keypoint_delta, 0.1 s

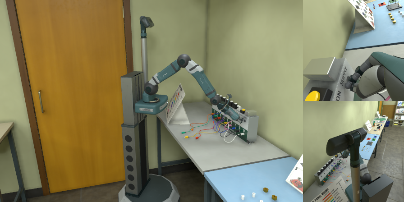R 623 656 1596, 77 56 32, 15 32 -94, 0, tips 8 45 121, 20 38 120, 6 44 68. Base. Camera 812, -1 30 95, 100 3 0

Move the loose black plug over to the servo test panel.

R501500498500500500500500500t502497501i503513506m500500500 B500500500
